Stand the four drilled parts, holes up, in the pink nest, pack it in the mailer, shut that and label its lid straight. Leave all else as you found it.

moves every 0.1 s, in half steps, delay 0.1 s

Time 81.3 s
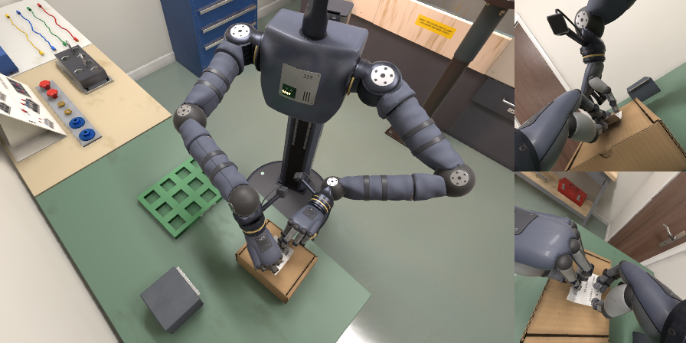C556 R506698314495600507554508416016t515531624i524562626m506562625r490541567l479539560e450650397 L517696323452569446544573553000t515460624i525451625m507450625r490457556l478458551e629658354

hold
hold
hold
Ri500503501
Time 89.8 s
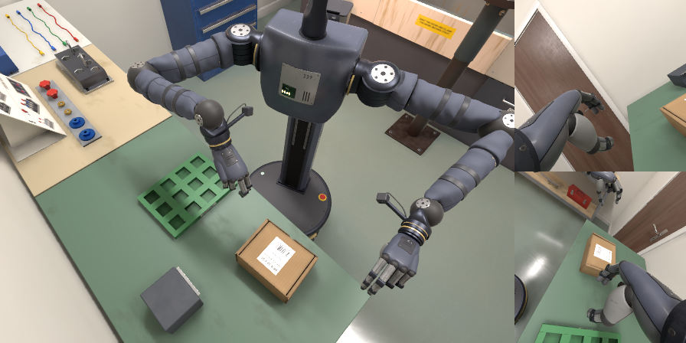C556 R484676362495600507555508417055t515512624i524582626m506582625r490541567l479539560e413640431 L566676292453571447546571554055t515488625i524419625m507419625r490460566l479461559e659638380

hold
hold
hold
hold
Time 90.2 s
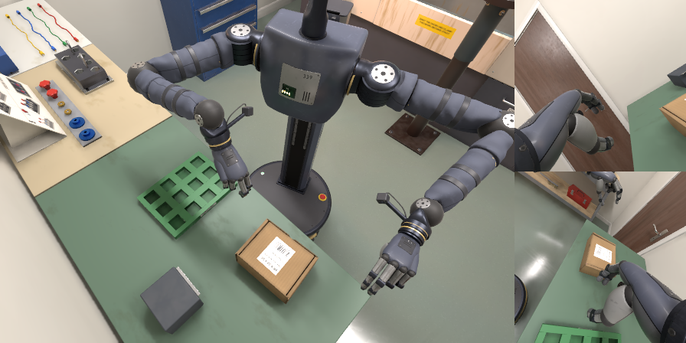C556 R484676362495600507555508417055t515512624i524582626m506582625r490541567l479539560e413640431 L566676292453571447546571554055t515488625i524419625m507419625r490460566l479461559e659638380

hold
hold
hold
hold
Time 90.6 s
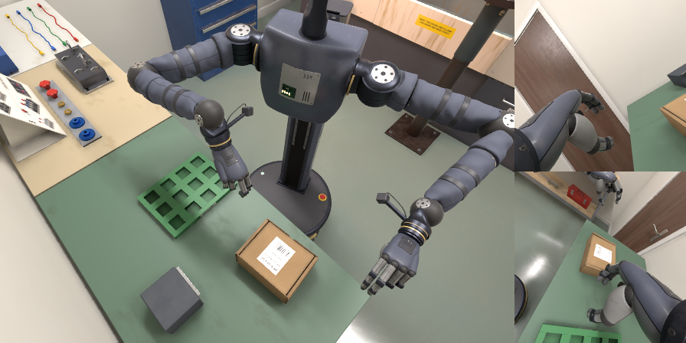C556 R484676362495600507555508417055t515512624i524582626m506582625r490541567l479539560e413640431 L566676292453571447546571554055t515488625i524419625m507419625r490460566l479461559e659638380

done
